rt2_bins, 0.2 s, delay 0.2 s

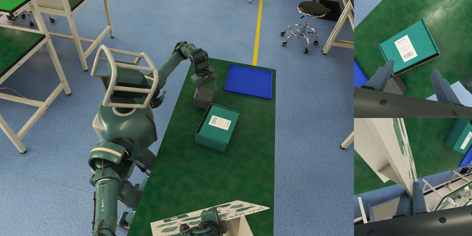R 498 -311 292, 22 61 -76, -44 76 48, 3. L 346 280 340, 34 0 -94, -72 -64 -26, 70. Base. Camera 416 -666 1215, -15 64 -76, 96 26 3

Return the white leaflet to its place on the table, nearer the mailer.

0 128 128 148 128 128 128 255 128 128 128 128 128 128 92 128 128 128
